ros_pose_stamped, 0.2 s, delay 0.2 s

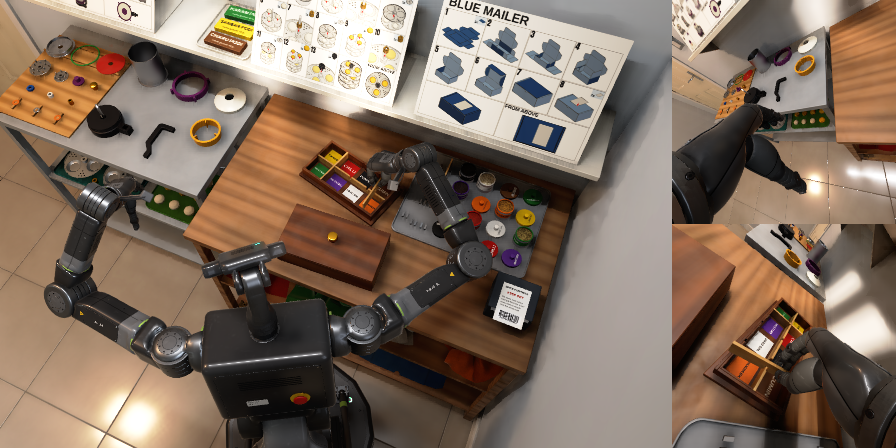R 567 -337 87, 2 3 -100, 65 76 4, 0, tips 15 39 124, 24 53 126, 6 54 125, -10 43 56, -22 41 51. L 480 327 228, 0 0 -100, -100 0 0, 96, tips 15 12 123, 21 -106 124, 4 -106 125, -13 -107 122, -28 -104 102. Base. Camera -338 -150 1471, 49 -3 -87, -11 -99 -3
right_pose: {position: {x: 0.5674, y: -0.3366, z: 0.0866}, orientation: {x: 0.346, y: 0.938, z: 0.018, w: 0.003}}
right_gripper: {position: 0.0000}
right_thumb: {thumb_x: 0.0145, thumb_y: 0.0389, thumb_z: 0.1239}
right_index: {index_x: 0.0242, index_y: 0.0534, index_z: 0.1259}
right_middle: {middle_x: 0.0060, middle_y: 0.0544, middle_z: 0.1251}
right_ring: {ring_x: -0.0098, ring_y: 0.0426, ring_z: 0.0562}
right_little: {little_x: -0.0219, little_y: 0.0413, little_z: 0.0509}
left_pose: {position: {x: 0.4796, y: 0.3274, z: 0.2284}, orientation: {x: 0.707, y: -0.707, z: -0.001, w: 0.001}}
left_gripper: {position: 0.0960}
left_thumb: {thumb_x: 0.0150, thumb_y: 0.0120, thumb_z: 0.1231}
left_index: {index_x: 0.0211, index_y: -0.1057, index_z: 0.1242}
left_middle: {middle_x: 0.0040, middle_y: -0.1062, middle_z: 0.1253}
left_ring: {ring_x: -0.0126, ring_y: -0.1069, ring_z: 0.1215}
left_little: {little_x: -0.0281, little_y: -0.1044, little_z: 0.1022}
base: {forward: 0.0000, left: 0.0000, turn_left: 0.000}

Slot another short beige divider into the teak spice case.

right_pose: {position: {x: 0.6297, y: -0.2744, z: 0.0823}, orientation: {x: 0.386, y: 0.922, z: 0.026, w: 0.010}}
right_thumb: {thumb_x: 0.0167, thumb_y: 0.0545, thumb_z: 0.1179}
right_index: {index_x: 0.0219, index_y: 0.0447, index_z: 0.1226}
right_middle: {middle_x: 0.0055, middle_y: 0.0474, middle_z: 0.1218}
right_ring: {ring_x: -0.0100, ring_y: 0.0420, ring_z: 0.0564}
right_little: {little_x: -0.0215, little_y: 0.0413, little_z: 0.0509}
left_pose: {position: {x: 0.4795, y: 0.3277, z: 0.2285}, orientation: {x: 0.707, y: -0.707, z: 0.000, w: 0.001}}
base: {forward: 0.0001, left: 0.0000, turn_left: 0.001}
